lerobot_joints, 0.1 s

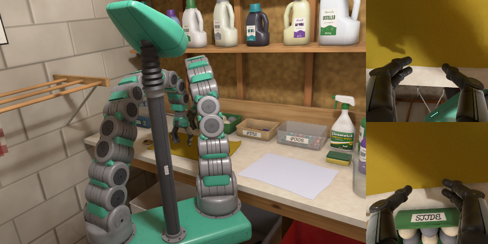R joints 19 10 -4 19 8 24 -51, 622 -358 72, 2 1 -100, 83 56 2, 60, tips 0 -39 145, 12 37 146, -12 38 146. L joints -53 11 7 17 -12 25 83, 484 -212 71, 2 1 -100, -83 -56 -2, 60, tips 0 39 146, 12 -38 147, -12 -38 146. Camera -921 160 701, 91 -25 -34, -30 -95 -10
{"right_j1.pos": 19.1, "right_j2.pos": 10.4, "right_j3.pos": -4.0, "right_j4.pos": 18.9, "right_j5.pos": 7.7, "right_j6.pos": 24.1, "right_j7.pos": -51.4, "right_grip.pos": 47, "right_thumb_x.pos": 0.0, "right_thumb_y.pos": -39.0, "right_thumb_z.pos": 145.2, "right_index_x.pos": 11.5, "right_index_y.pos": 37.5, "right_index_z.pos": 146.2, "right_middle_x.pos": -11.5, "right_middle_y.pos": 37.9, "right_middle_z.pos": 146.3, "left_j1.pos": -53.2, "left_j2.pos": 11.4, "left_j3.pos": 6.6, "left_j4.pos": 17.3, "left_j5.pos": -12.3, "left_j6.pos": 25.4, "left_j7.pos": 82.9, "left_grip.pos": 47, "left_thumb_x.pos": 0.0, "left_thumb_y.pos": 38.8, "left_thumb_z.pos": 145.6, "left_index_x.pos": 11.5, "left_index_y.pos": -37.9, "left_index_z.pos": 146.6, "left_middle_x.pos": -11.5, "left_middle_y.pos": -37.9, "left_middle_z.pos": 146.3}

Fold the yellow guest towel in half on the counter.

{"right_j1.pos": 18.8, "right_j2.pos": 10.7, "right_j3.pos": -3.9, "right_j4.pos": 19.6, "right_j5.pos": 7.7, "right_j6.pos": 22.8, "right_j7.pos": -51.5, "right_grip.pos": 48, "right_thumb_x.pos": 0.0, "right_thumb_y.pos": -38.3, "right_thumb_z.pos": 145.2, "right_index_x.pos": 11.5, "right_index_y.pos": 37.7, "right_index_z.pos": 146.2, "right_middle_x.pos": -11.5, "right_middle_y.pos": 37.9, "right_middle_z.pos": 146.4, "left_j1.pos": -52.7, "left_j2.pos": 11.7, "left_j3.pos": 6.5, "left_j4.pos": 18.0, "left_j5.pos": -12.3, "left_j6.pos": 24.2, "left_j7.pos": 83.0, "left_grip.pos": 47, "left_thumb_x.pos": 0.0, "left_thumb_y.pos": 38.8, "left_thumb_z.pos": 145.6, "left_index_x.pos": 11.5, "left_index_y.pos": -38.5, "left_index_z.pos": 146.6, "left_middle_x.pos": -11.5, "left_middle_y.pos": -37.7, "left_middle_z.pos": 146.4}
